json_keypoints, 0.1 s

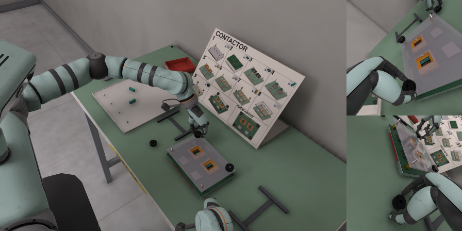R 476 -238 873, 0 0 -100, 70 71 0, 26, tips 13 13 104, 13 66 106, 6 36 62. L 615 20 920, 1 1 -100, -38 92 1, 11, tips 13 -23 104, 13 -56 106, 5 -36 56. Base. Camera 211 -488 1647, 36 61 -70, 86 -51 0
{"right": {"points": [475.7, -238.7, 993.4, 459.6, -254.6, 873.3, 491.8, -221.9, 873.4], "thumb": [13.2, 12.6, 104.5], "index": [12.7, 65.8, 105.7], "middle": [5.7, 36.4, 61.9]}, "left": {"points": [614.4, 18.8, 1040.0, 609.2, 34.7, 920.2, 620.9, 6.1, 919.9], "thumb": [13.0, -22.7, 104.2], "index": [12.7, -55.8, 105.8], "middle": [5.2, -36.3, 56.0]}, "base": [0.0, 0.0, 0.000]}

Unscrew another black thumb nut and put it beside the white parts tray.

{"right": {"points": [476.0, -238.6, 993.2, 459.9, -254.5, 873.1, 492.0, -221.9, 873.2], "thumb": [13.2, 12.2, 104.5], "middle": [5.7, 36.5, 61.4]}, "left": {"points": [613.8, 21.2, 1040.4, 606.9, 28.5, 920.4, 621.6, 14.9, 920.4], "thumb": [14.2, -34.8, 101.1], "index": [14.7, -40.7, 100.7], "middle": [5.2, -36.4, 54.3]}, "base": [0.1, 0.0, 0.000]}
